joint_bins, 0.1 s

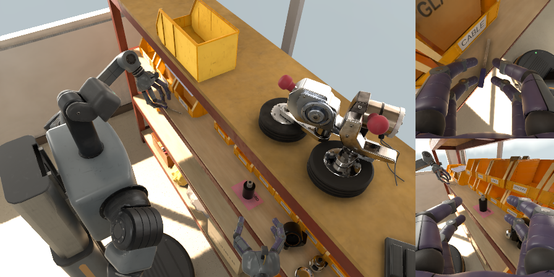R joints -39 23 44 121 -61 78 -169, 419 -327 165, 55 81 -17, 83 -56 1, 90, tips 22 -54 176, 22 54 176, -22 54 176, -22 -55 176. L joints -26 43 46 101 -95 92 -159, 466 501 47, 37 -46 -81, -77 -63 0, 28, tips 22 23 176, 22 -23 176, -22 -23 176, -22 23 176. Torso joints 630. Camera 37 -642 1143, 34 56 -76, 85 -52 0

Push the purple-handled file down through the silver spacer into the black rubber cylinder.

128 128 128 128 128 128 128 152 128 128 128 128 128 128 128 128 128 128 128 128 128 127 127 127 127 126 127 47 128 128 128 128 128 128 128 128 128 128 128 128 128
